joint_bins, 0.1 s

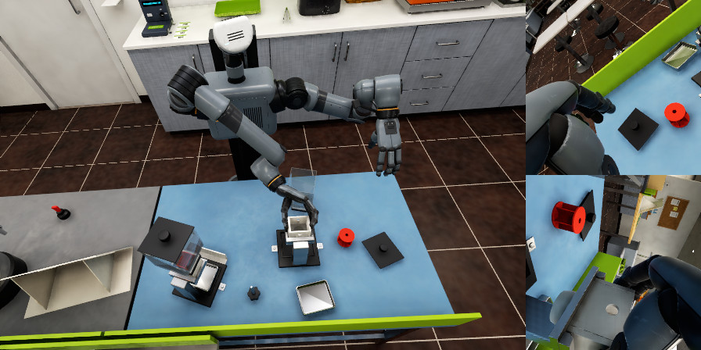R joints 137 15 -120 103 -155 40 -112, 564 164 917, 89 -5 -46, 6 100 2, 64, tips 16 9 124, 27 89 125, 6 90 124, -16 87 121. L joints -1 63 44 131 75 -105 21, 416 441 1036, 0 0 -100, -100 0 0, 96, tips 17 13 122, 29 -106 123, 6 -107 125, -18 -107 121. Torso joints 530. Base. Camera 969 72 1707, -62 -1 -78, 7 99 -7

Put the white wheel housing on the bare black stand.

128 128 128 128 128 128 128 132 128 128 128 128 128 128 128 128 128 128 128 128 128 128 128 128 128 128 128 224 128 128 128 128 128 128 128 148 118 130 148 123 128 128 128 128
